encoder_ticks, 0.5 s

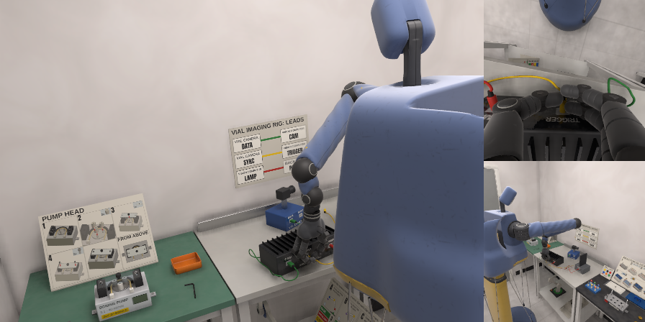R joints 94 25 -122 129 -64 -22 105, 520 -77 43, 11 1 -99, 9 100 2, 0, tips 0 -14 160, 15 3 161, -15 11 161. Torso joints 822. Base. Camera -505 833 860, 81 -52 -29, -56 -82 -11
3115,2335,655,3520,1324,1793,3241,0,0,-14,160,15,3,161,-15,11,161,822,0,0,2048

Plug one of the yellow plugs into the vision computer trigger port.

3121,2333,650,3519,1329,1795,3241,0,0,2,149,15,-9,153,-15,-4,153,820,0,0,2048
